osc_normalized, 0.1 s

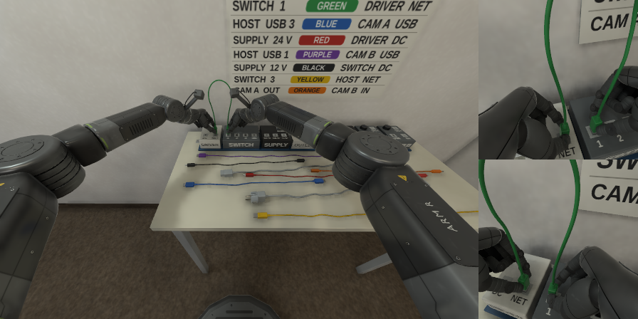R 742 45 84, 0 58 -82, 100 0 0, 2, tips 15 34 124, 16 58 125, 7 45 63, -10 43 56, -22 42 51. L 743 111 83, 6 -54 -84, -100 -8 -2, 2, tips 17 -34 124, 20 -57 126, 7 -45 63, -10 -43 56, -22 -42 51. Base. Head 0 35. Camera 164 1 468, 71 0 -70, 0 -100 0

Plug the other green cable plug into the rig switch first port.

[0.004, 0.000, -0.020, 0.000, 0.000, 0.000, 1.00, 0.005, 0.009, -0.001, 0.006, -0.009, -0.001, 0.000, 0.000, 0.000, 0.000, 0.000, 0.000, 0.000, 0.000, 0.000, -0.001, 0.000, -0.012, -0.018, -0.002, 0.002, 1.00, 0.000, 0.000, 0.000, 0.005, 0.009, -0.006, 0.000, 0.000, 0.000, 0.000, 0.000, 0.000, 0.000, 0.000, 0.000, 0.000, 0.000, 0.000, 0.000, 0.000]
